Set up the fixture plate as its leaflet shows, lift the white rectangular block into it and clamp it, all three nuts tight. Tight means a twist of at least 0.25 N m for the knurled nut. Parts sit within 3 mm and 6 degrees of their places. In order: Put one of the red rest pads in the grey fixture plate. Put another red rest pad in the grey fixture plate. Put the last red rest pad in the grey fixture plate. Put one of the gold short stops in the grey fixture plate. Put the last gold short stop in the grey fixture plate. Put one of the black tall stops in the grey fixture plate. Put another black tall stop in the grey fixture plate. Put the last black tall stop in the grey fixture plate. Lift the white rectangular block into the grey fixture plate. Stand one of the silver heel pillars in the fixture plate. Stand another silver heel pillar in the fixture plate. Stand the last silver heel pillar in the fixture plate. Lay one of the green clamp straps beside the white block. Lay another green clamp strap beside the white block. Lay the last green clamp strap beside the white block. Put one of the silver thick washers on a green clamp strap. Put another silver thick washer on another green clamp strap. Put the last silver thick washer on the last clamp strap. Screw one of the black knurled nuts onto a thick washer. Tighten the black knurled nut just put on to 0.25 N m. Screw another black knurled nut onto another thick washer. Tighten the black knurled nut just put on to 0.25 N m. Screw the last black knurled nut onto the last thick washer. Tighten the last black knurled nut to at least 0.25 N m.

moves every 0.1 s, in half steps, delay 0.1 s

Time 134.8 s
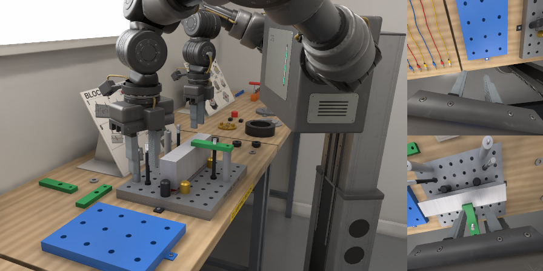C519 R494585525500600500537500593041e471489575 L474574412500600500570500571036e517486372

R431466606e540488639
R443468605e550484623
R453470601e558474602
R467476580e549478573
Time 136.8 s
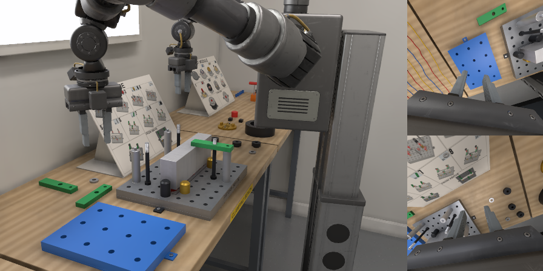C519 R483574590500600500562500578041e511484640 L440574448500600500588500548036e470486397

B508500469
R503498497 L503500497 B504500485
R502498494 L504500493
L504500493
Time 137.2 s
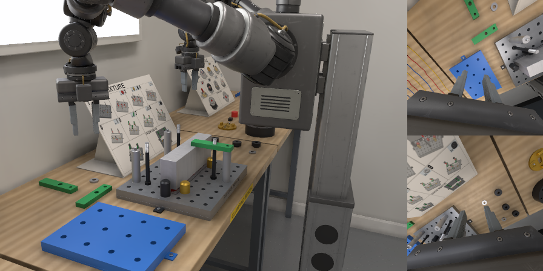C519 R488574600500600500570500572041e521484646 L431574463500600500592500539036e456486409

hold
hold
hold
R501500502
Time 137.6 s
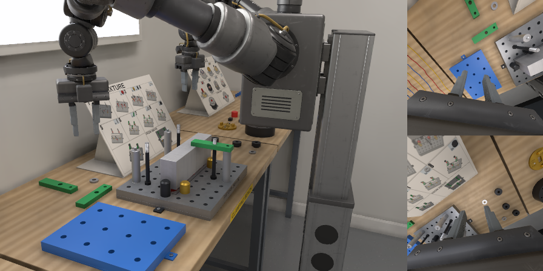C519 R488574599500600501569500572041e521484646 L431574462500600501592500539036e456486408

hold
hold
hold
hold
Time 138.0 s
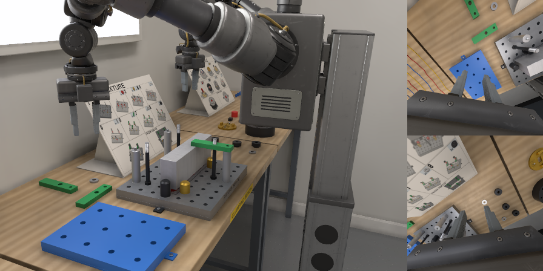C519 R488574599500600501569500572041e521484646 L432574462500600500592500539036e456486409

R503500511 L497504505500488500511
R508500525 L491510510500474500500
R516500548 L485518517500454500500
R521500570 L479526525500434500500
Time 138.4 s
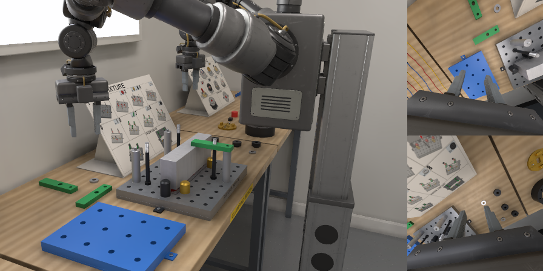C519 R488574601500600501569500572041e523484647 L431575463500600500588500547047e455487410

R526500590e577516547 L475530531500424500500
R531502601e586506541 L475530531500420500500
R531500593e580506533 L475530531499418502500
R525498577e563514527 L474532528499416502500
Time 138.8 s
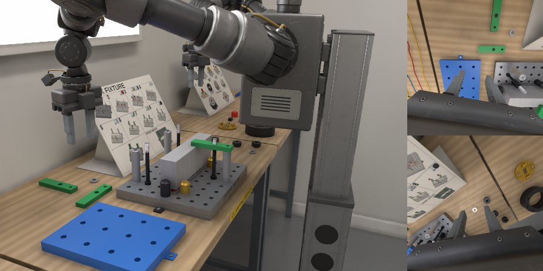C519 R494574620500600500569500572041e539487657 L425581469500600500551500586047e450492416

R517500554 L474534526500416500500
R510500534 L472534528500416500500
R504500516 L472532530500418500500e482526537
L473532530500418500500e484524537
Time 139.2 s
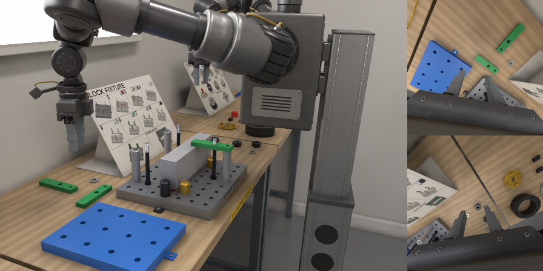C519 R498574632500600500569500572041e549490661 L420588475500600500491500600047e445498424

L474532528499416502500
L474532528499416502500
L473532530500418500500
L473534530500416500500
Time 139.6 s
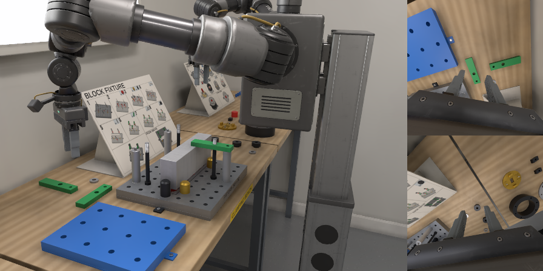C519 R498574633500600500569500572041e550491661 L414595482500600499435500576047e441504432

L473534530499418502500e490524539
L473532530499416502500e492514546
L473530530501418502500
L475532531502416501500
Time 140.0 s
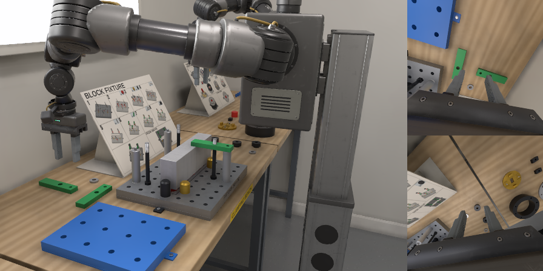C519 R498574633500600501569500572041e549490661 L408602488500600499403500523047e439510441

L474532528500416500500
L472532528500416500500
L473532530500418500500e496532547
L475532531500418500500e501526552
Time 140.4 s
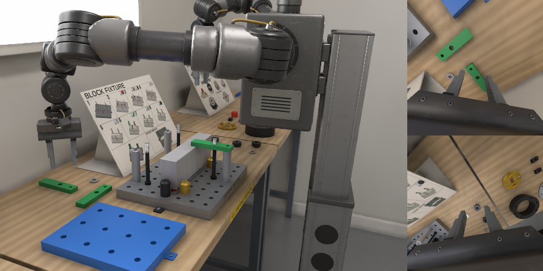C519 R498574633500600501569500572041e550490661 L402609494501600500408501462047e438519450

L476530529499422502500e501528550
L476528527499428502500
L482522520499446502500
L489514512500466500500
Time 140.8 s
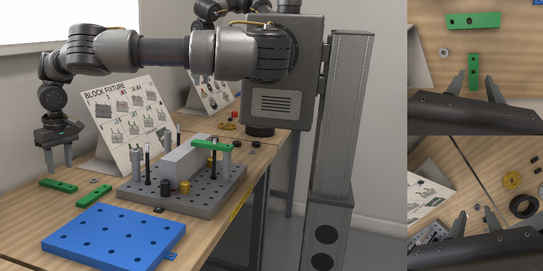C519 R498574633500600501569500572041e550490661 L397616501501600500445500417047e438526462

L495506505500482500500
hold
hold
L500512500
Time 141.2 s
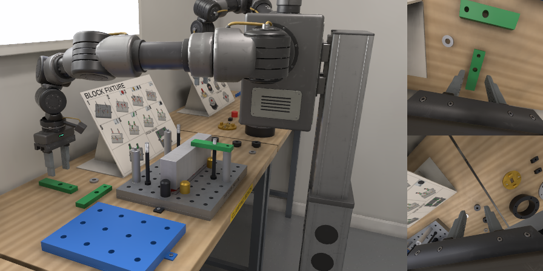C519 R498574633500600501569500572041e550490661 L396618503501600500460500408047e439529465

L498526499
L500544500
L498554501
L499548502
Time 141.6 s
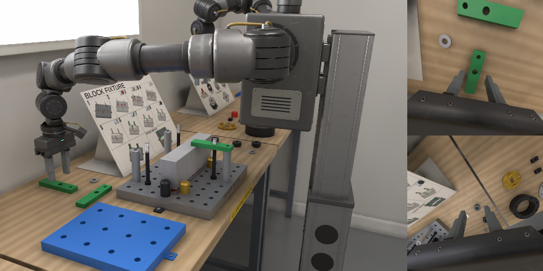C519 R498574633500600501569500572041e550490661 L395623502501600500459500409047e439532467

L500532500
L500516500
hold
hold
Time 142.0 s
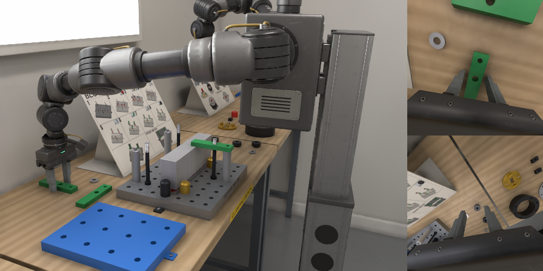C519 R498574633500600501569500572041e550490661 L395631503501600500459500409047e441538470

L500500500500500500470
hold
hold
hold
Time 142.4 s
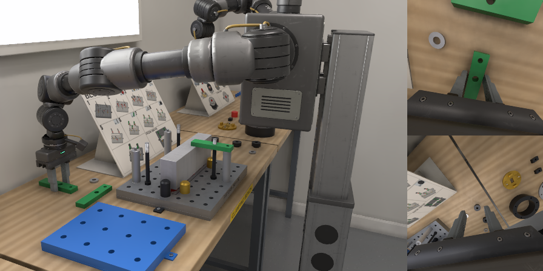C519 R498574633500600501569500572041e550490661 L395631503501600500459500409031e441538470

hold
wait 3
L501484498
L501466498
L500434500
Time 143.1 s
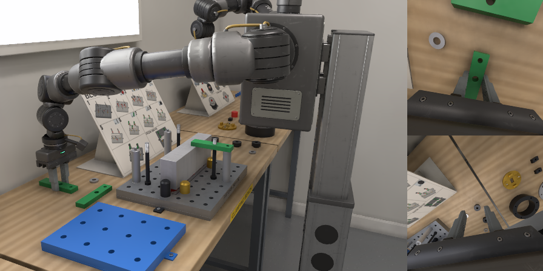C519 R498574633500600501569500572041e550491661 L395630503501600500459500409030e440537469

L501406502e492432477
Re500498500 L502384501e492408477
L502372501e498394483
L502370501500502500500e505396487
